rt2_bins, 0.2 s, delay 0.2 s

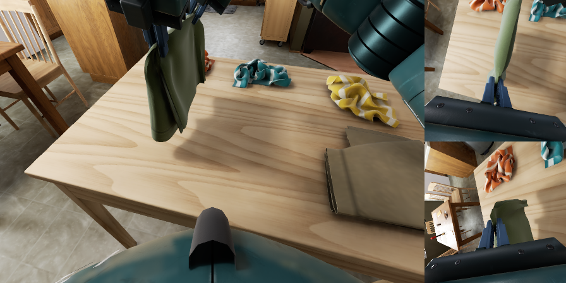R 679 49 1093, 46 44 -77, -19 -80 -57, 8. L 488 99 1097, 37 8 -92, -23 -96 -17, 6. Base. Head 0 48. Camera 108 1 1260, 67 0 -74, 0 -100 0

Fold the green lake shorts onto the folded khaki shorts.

0 128 128 128 128 128 128 242 128 128 128 128 128 128 253 119 105 128 128 128
